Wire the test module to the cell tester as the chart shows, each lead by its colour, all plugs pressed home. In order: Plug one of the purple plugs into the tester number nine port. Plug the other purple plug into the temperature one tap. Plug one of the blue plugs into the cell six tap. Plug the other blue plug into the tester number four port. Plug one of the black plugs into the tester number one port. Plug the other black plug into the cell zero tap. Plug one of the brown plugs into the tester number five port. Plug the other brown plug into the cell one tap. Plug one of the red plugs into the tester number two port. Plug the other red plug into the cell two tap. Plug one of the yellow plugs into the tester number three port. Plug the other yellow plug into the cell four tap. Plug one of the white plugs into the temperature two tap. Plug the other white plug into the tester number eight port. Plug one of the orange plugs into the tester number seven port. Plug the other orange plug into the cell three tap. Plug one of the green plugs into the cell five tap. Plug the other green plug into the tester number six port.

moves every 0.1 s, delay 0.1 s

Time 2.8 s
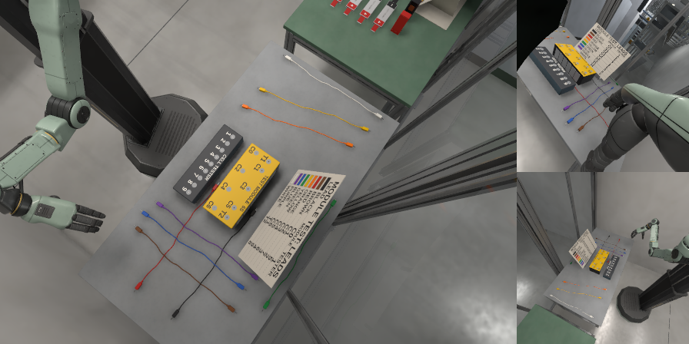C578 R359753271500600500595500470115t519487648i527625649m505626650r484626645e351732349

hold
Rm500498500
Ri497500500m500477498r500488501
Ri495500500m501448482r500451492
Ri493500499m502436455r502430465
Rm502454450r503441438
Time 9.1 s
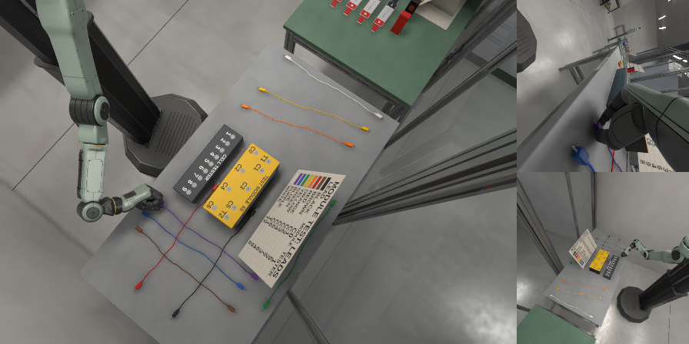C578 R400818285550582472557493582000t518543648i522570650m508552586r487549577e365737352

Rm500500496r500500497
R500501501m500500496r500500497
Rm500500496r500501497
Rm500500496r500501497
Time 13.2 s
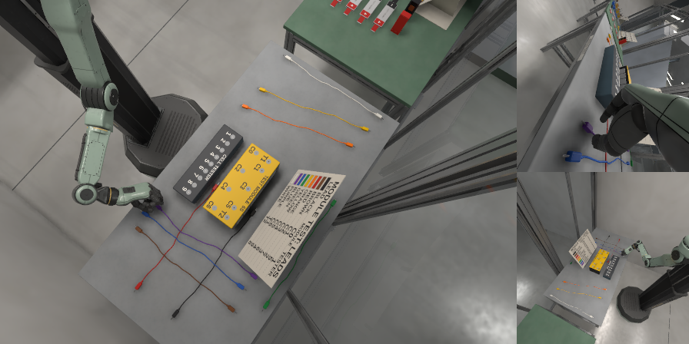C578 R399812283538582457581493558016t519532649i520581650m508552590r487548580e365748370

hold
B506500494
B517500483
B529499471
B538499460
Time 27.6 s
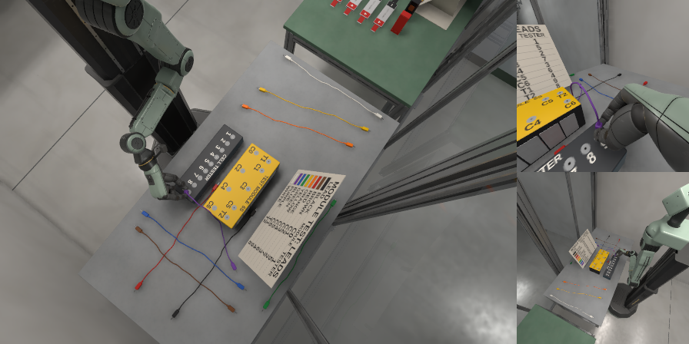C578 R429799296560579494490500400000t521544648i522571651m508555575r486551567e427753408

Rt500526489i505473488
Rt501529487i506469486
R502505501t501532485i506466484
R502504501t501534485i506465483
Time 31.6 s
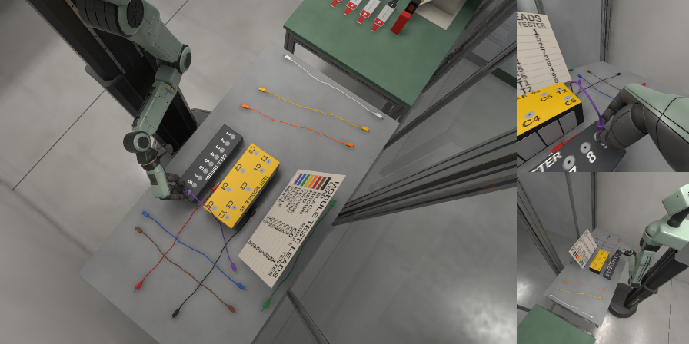C578 R430799296553585495490500400000t516543648i521570650m508555575r486552566e425753411

hold
Rt515516495r500499501
Rt516516495
hold
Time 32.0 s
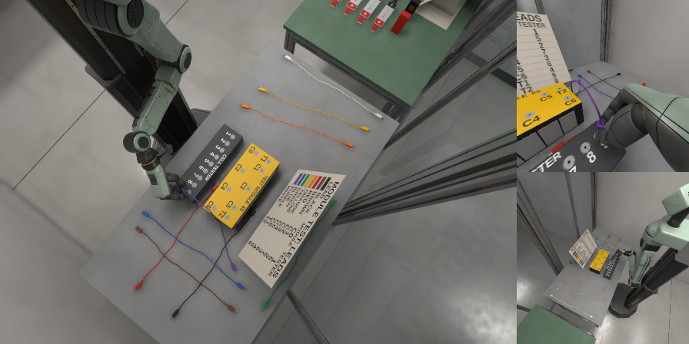C578 R430799296553585495490500400001t519542648i521570650m508555575r486552567e425753411

Rt507514495i502486495
Rt499511496i502487496
Rt494509497i502488496
hold
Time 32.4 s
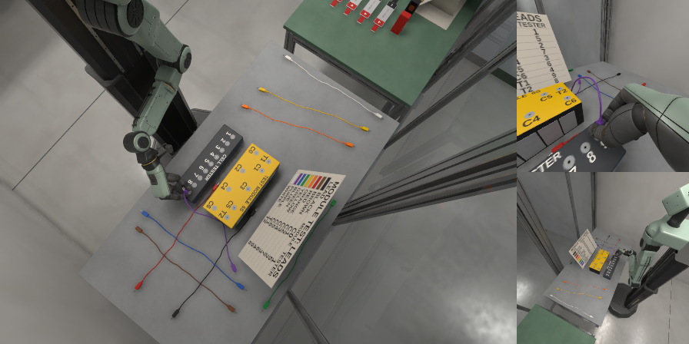C578 R430799296553585495490500400000t535545647i522569650m508555575r486551567e425753411

hold
hold
hold
hold
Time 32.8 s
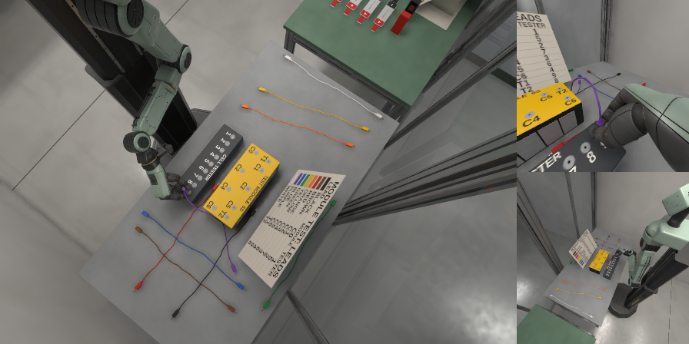C578 R430799296553585495490500400000t532544648i521569650m508555575r486551567e425753411

hold
hold
Rt491511497
Rt488512496
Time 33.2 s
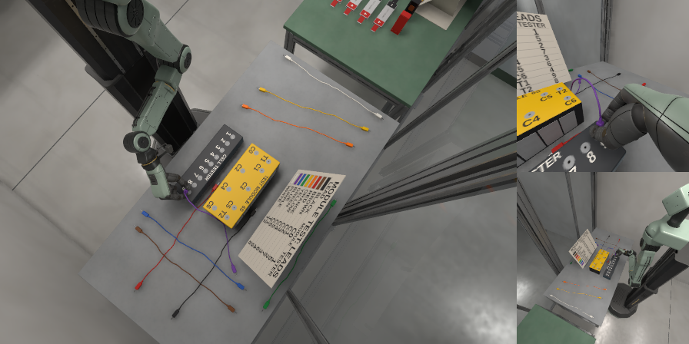C578 R430799296553585495490500400000t532544648i521569650m508555575r486551567e425753411

hold
Rt492513495
Rt496513495
Rt500513496i502487496
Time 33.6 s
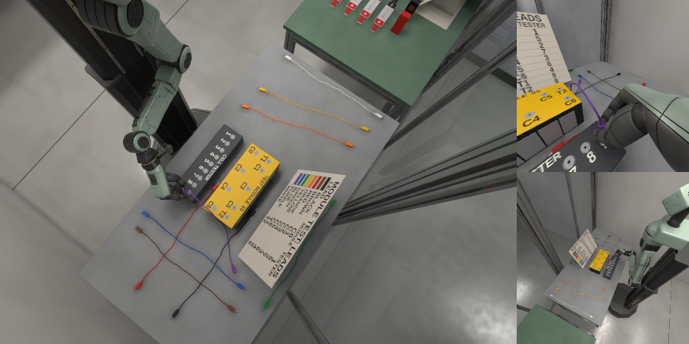C578 R430799296553585495490500400000t519543648i521571650m508555575r486551567e425753411

hold
hold
hold
hold
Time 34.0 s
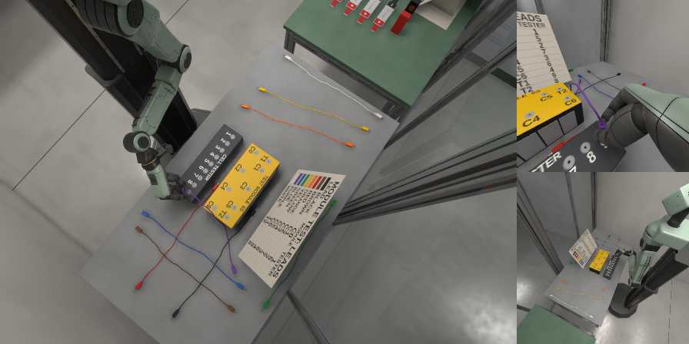C578 R430799296553585495490500400000t519543648i521571651m508555575r486551567e425753411

hold
hold
hold
hold
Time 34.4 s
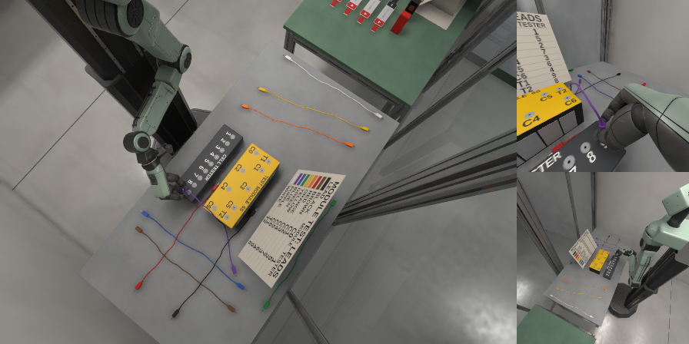C578 R430799296553585495490500400000t519543648i521571651m508555575r486551567e425753411

hold
hold
hold
hold
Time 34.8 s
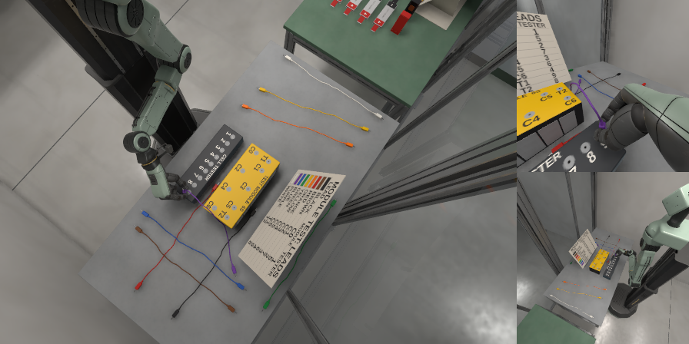C578 R430799296553585495490500400000t520543648i521571651m508555575r486551567e425753411

hold
hold
hold
hold
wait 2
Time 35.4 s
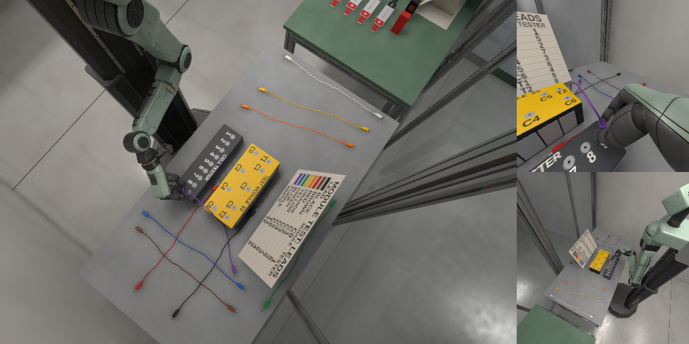C578 R430799296553585495490500400000t520543648i521571651m508555575r486551567e425753411

hold
hold
hold
hold
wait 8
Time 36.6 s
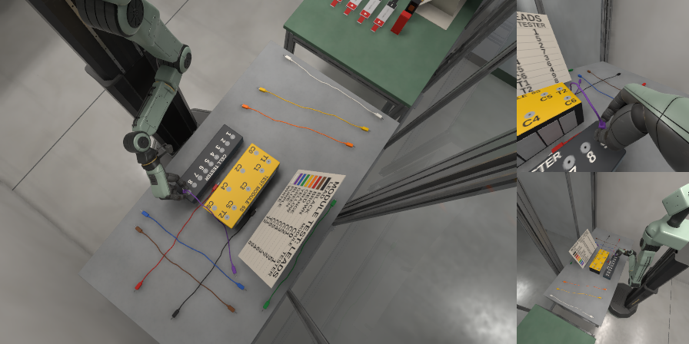C578 R430799296553585495490500400000t520543648i521571651m508555575r486551567e425753411

hold
hold
hold
hold
hold
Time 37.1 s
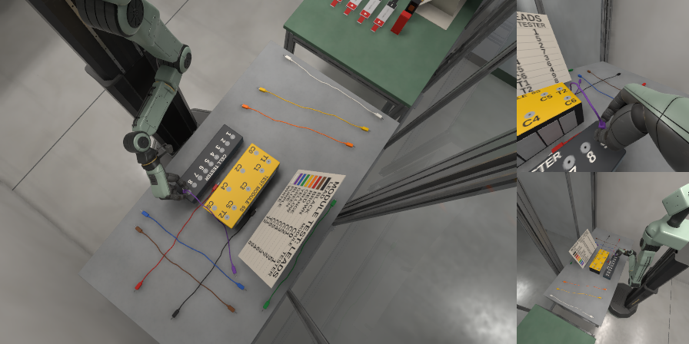C578 R430799296553585495490500400000t520543648i521571651m508555575r486551567e425753411

hold
hold
hold
hold
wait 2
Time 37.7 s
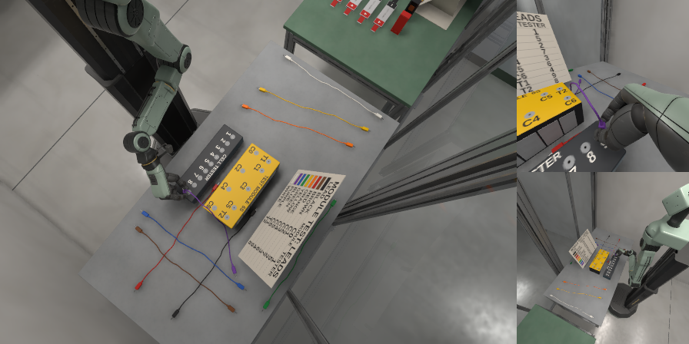C578 R430799296553585495490500400000t520544648i521571651m508555575r486551567e425753411

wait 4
R497496495500500503500
R493494489501500506500
R489496482501500510500
R486500476501500515500
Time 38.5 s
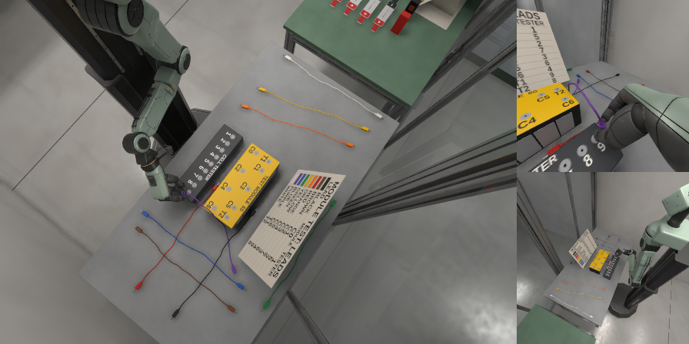C578 R428798294549587496490500400000t520544648i521571651m508555575r486551567e424754409

R485503474502500518500
R484504474502500519500
R484505474502500519500
R484505474502500519500
